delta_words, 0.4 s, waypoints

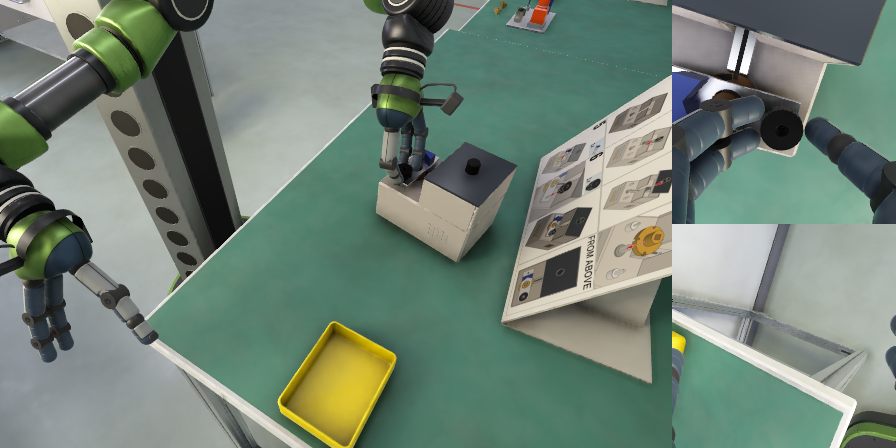R -274 427 212, 31 80 -51, -91 41 9, 126, tips 0 -75 146, 12 74 147, -12 74 147. L 108 408 493, 15 98 -12, -51 -3 -86, 27, tips 0 22 145, 12 -21 146, -12 -22 147. Base. Camera 522, 0 74 67, 100 0 0

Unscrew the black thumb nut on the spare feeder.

R tipaway 0 L left 1 up 1 tipaway 8 cw 54 tipright 6 open 2t500501500i500499500m500500500 B500500500
